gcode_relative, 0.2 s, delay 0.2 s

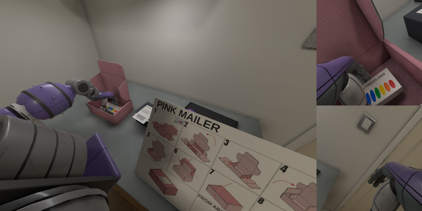R 531 -192 1106, 17 2 -99, 98 9 17, 80, tips 15 -1 124, 21 94 125, 4 95 125, -12 95 122. L 272 614 811, 0 0 -100, -95 -33 0, 50, tips 15 -12 124, 21 -77 126, 4 -77 125, -13 -76 121. Base. Head 49 40. Camera 165 64 1238, 50 57 -65, 75 -66 0

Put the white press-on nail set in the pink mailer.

T2 G91 G1 X0.2 Y0.1 Z-0.9 A0.0 B0.0 C0.0 S54.0
T2 M100 (thumb) -0.4 14.1 1.2
T2 M100 (index) 0.3 -9.2 1.0
T2 M100 (middle) -0.3 -5.2 0.7
T2 M100 (ring) -0.1 -3.9 0.2
